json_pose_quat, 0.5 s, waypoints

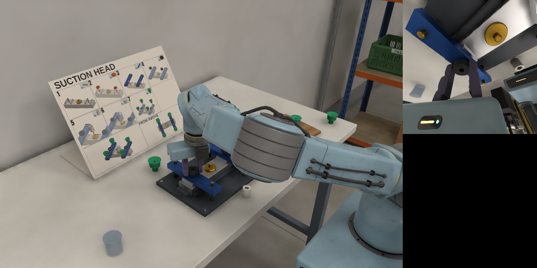R 502 195 935, 0 0 -100, -47 -88 0, 28. Base. Camera -38 772 1535, 57 -63 -53, -74 -67 0
{"arm": {"position": [0.502, 0.195, 0.935], "rotation": [0.000, -0.970, 0.243, 0.000], "gripper": 0.028}, "base": [0.000, 0.000, 0.000]}

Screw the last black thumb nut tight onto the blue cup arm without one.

{"arm": {"position": [0.501, 0.193, 0.935], "rotation": [0.000, -0.971, 0.239, 0.000], "gripper": 0.040}}
